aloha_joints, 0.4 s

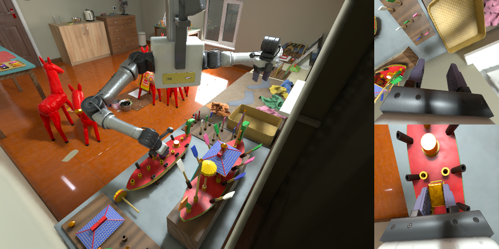R joints 64 43 -80 96 -80 79 -82, 472 -162 860, -32 38 -87, 77 64 0, 29. L joints 113 83 -83 127 111 -111 48, 330 400 1170, 0 0 -100, 0 100 0, 50. Torso joints 322. Base. Camera 1125 -225 1552, -76 21 -62, 24 97 4
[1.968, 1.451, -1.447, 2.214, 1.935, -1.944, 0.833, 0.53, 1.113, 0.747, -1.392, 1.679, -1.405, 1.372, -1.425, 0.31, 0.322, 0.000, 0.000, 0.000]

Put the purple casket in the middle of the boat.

[1.968, 1.451, -1.447, 2.214, 1.935, -1.944, 0.833, 0.53, 1.106, 0.742, -1.401, 1.673, -1.422, 1.366, -1.425, 0.00, 0.322, 0.000, 0.000, 0.000]
